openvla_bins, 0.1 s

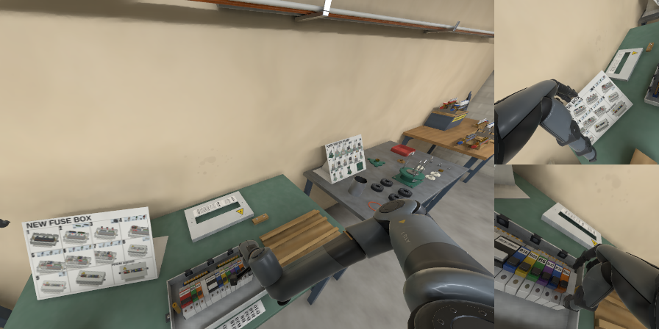R -2 379 639, -1 82 57, -31 -54 78, 36, tips 16 10 124, 27 82 125, 6 44 74, -13 41 66. L -545 158 307, 0 83 56, -1 56 -83, 96, tips 17 13 122, 29 -106 123, 6 -107 125, -18 -107 121. Base. Head -14 34. Camera 1606, 0 -83 -56

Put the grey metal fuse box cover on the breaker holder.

129 120 124 128 128 128 97 128 128 128 128 128 128 128 128 128 128 128 128 128 128 128 128 128 128 255 128 128 128 128 128 128 128 128 128 128 128 128 128 128 128 128 128
